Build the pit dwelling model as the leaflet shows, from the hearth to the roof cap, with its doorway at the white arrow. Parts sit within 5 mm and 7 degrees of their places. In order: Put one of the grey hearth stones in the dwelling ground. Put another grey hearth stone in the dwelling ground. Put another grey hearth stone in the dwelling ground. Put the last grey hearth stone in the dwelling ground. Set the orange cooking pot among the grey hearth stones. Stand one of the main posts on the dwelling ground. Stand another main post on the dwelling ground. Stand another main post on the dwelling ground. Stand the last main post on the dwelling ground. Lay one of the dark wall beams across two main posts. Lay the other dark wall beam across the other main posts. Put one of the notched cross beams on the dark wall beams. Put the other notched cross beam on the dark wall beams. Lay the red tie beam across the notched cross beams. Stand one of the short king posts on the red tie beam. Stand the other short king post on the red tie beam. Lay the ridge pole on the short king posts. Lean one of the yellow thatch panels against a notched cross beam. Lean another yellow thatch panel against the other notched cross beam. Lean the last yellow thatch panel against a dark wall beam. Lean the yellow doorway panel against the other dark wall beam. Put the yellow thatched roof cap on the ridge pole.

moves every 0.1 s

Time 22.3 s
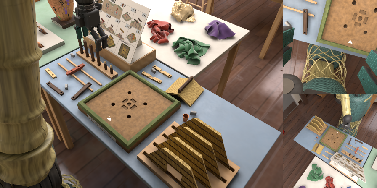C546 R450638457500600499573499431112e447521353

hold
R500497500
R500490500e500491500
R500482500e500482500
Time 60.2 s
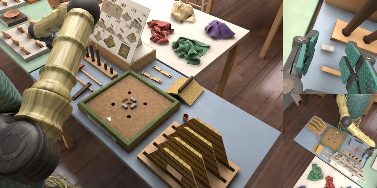C546 R390708545540579547577500436048e449602452

hold
R501500500
hold
hold
hold
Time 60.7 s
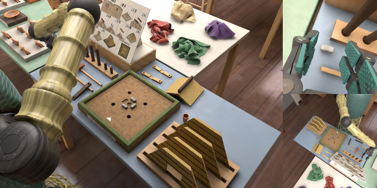C546 R391708545540579547577500436048e449602452

R505508505500499500500e508515502
R509516510500498500500e515528503
R510518510500498500500e511526503
R507513508
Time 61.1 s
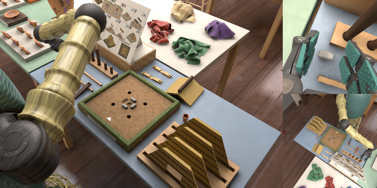C546 R394714549539579547578499437048e453610453

R503508505
R502505503
R502503502
hold
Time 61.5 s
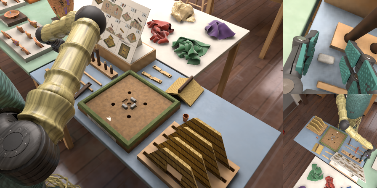C546 R395716550539579548578499438048e453612454

hold
R499499499500500500473
hold
R500500500
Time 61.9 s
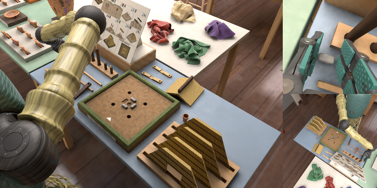C546 R395716550539579548578499438034e453612454

hold
hold
hold
R500487500
R500472500e505483497
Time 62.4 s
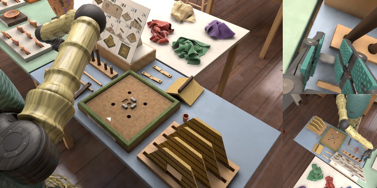C546 R395712550539579548578500438029e453611453

R500456500e507475495
R500450499e507470493
R501445499500497500500e511466491
R503446496500494500500e517467489
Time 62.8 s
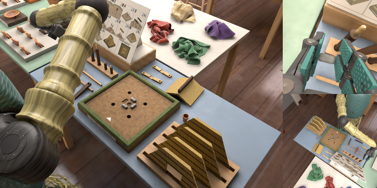C546 R395691549537579549580500440029e457598450

R512453487500489500500
R522464476500486500500
R531479466500484500500e555472473
R535493461499483500500e560482471
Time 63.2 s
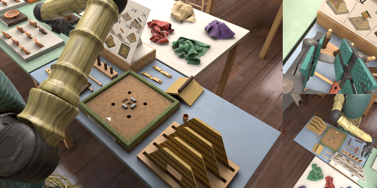C546 R403678540528578555590500456029e474583441

R536505460499484500500e559490470
R536510459499484500500e557494468
R536513459499483500500e555497466
R536513459499483500500e553499464
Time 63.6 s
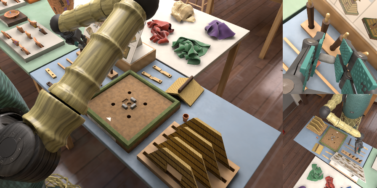C546 R420681520511579561598499482029e499580427

R536513459499484501500e553502461
R535514459499484501500e550503459
R535514459499483500500e547504457
R536513459499483500500
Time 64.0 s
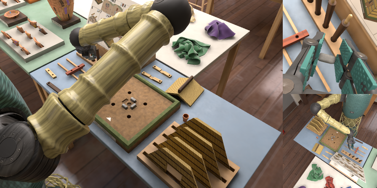C546 R435687503496579561600500507029e520581409

R535513459499484500500
R535512459499484500500
R535512459499483500500
R535512460499483501500
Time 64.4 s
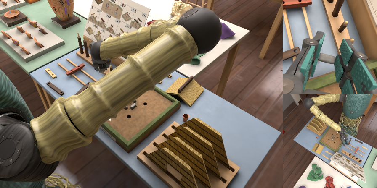C546 R450692484481579558595500532029e536581387

R535513460500483500500
R535512460500484500500
R535513460499484500500e495463471
R534513460499483500500e478448486
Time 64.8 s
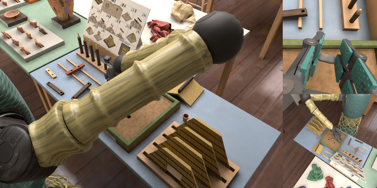C546 R464697469468579553586500551029e542574369

R534514461499484499500
R533515463499485499500
R527516471498487499500
R519516480498490499500
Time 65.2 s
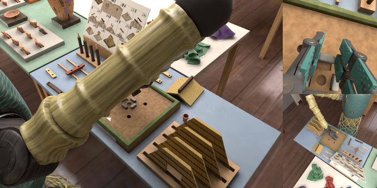C546 R478704452456579543571501571029e532557369

R510511490
Re499500503
hold
hold
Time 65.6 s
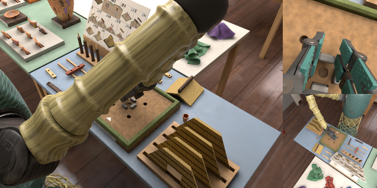C546 R479705451456579542569501572029e530556371

hold
hold
hold
R499500501
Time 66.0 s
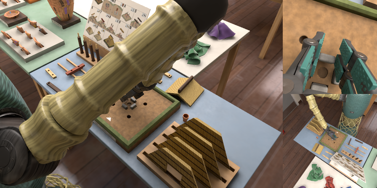C546 R479706451456579542569501572029e530556372

hold
hold
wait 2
R499502501
R499504502
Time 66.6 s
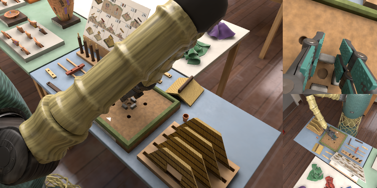C546 R479706451456579542569501572029e530556372

R500505501501500499500
R500505500
R499505499
R500506500
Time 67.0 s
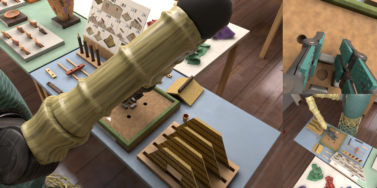C546 R479708451456579542569499572029e533560371

R500505500
R500503500
R499501500
hold
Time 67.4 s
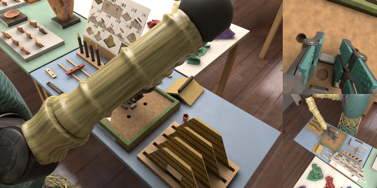C546 R479709451456579543569499572029e534561371

hold
R500500500
hold
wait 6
R500500500500500500515
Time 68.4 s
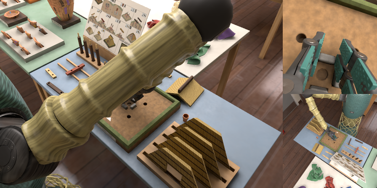C546 R479709451456579542569500572029e534561371

R500500500500500500508
hold
hold
hold
hold
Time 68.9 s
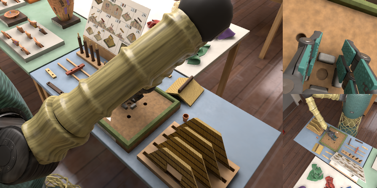C546 R479709451456579542569500572037e534561371

R502485499498499499500
R508473497497498497510
R522473493495496494500e445447518
R538482487492495491500e440454524
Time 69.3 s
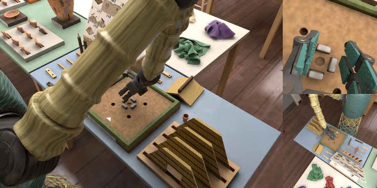C546 R486700449460584536566500575047e519545376

R549491485491495490500
R552497485491495490500
R551500484491495490500e463490528
R551502484492495489500e472497526
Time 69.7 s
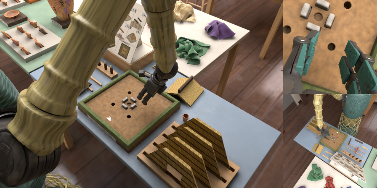C546 R508699441470593523561500580047e499535387

R552504484492495489500e475502528
R552504484492495489500e475506531
R551504484492495488500e474510535
R550504484492495488500e476514536
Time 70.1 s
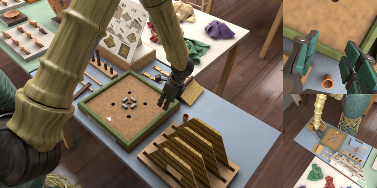C546 R531701434484598510554500584047e490538400

R551506484493495488500e484518532
R549508485493495489500e486522532
R539510488494495491500e490522527
R526511492496496492500e496518519
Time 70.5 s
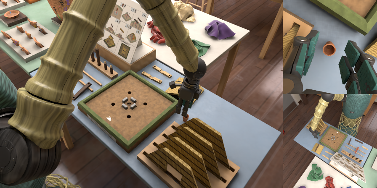C546 R549704428497600500548501588047e485546412

R513507496
R504503498
hold
hold
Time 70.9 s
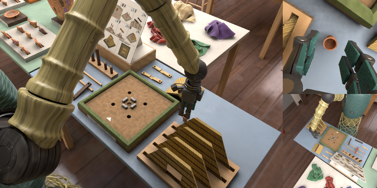C546 R551706427500600500548500588047e485548414

R500510500500500499500
R501520500
R501521500
R501515500
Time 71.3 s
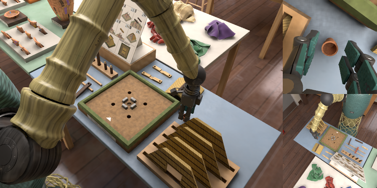C546 R552712427500600499547500588047e488552416

R499509500
R499506500
hold
hold
